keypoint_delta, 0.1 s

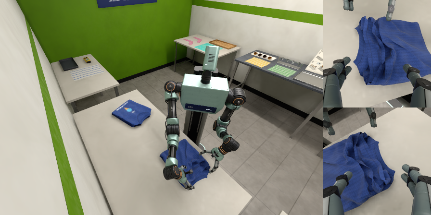R 173 1004 425, 53 82 23, 21 14 -97, 113, tips 0 -66 146, 12 64 147, -12 64 147. L 314 1002 529, -57 82 -11, -42 -18 89, 119, tips 0 69 145, 12 -68 146, -12 -67 147. Base. Camera 1895, 0 67 75, 100 0 0

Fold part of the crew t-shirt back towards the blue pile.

R499517500500499505502500497t500500500i500500500m500500500 L500517500502501496499500504t500501500i500500500m500500500 B500500500
